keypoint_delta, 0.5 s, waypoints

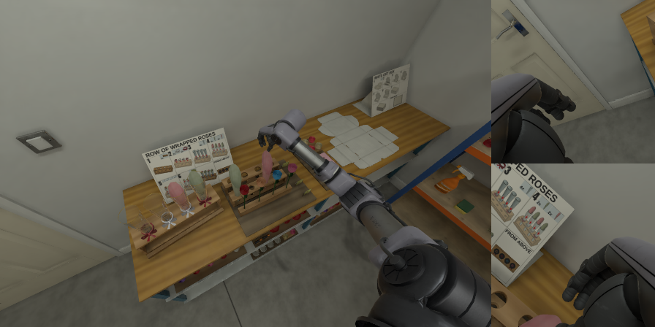R 91 622 583, 1 100 -3, -58 3 82, 23, tips 15 28 124, 22 66 125, 5 66 125, -11 40 66, -27 38 59. L -475 691 -131, 0 100 0, 74 0 -67, 96, tips 15 12 123, 26 -105 124, 5 -106 125, -16 -106 122, -40 -102 103. Base. Head -48 52. Camera 944, 0 79 61, 100 0 0

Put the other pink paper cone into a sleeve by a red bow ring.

R501534500497500504503500497t500500500i500500500m500500500r500500499l500500500 L500500500 B500500500
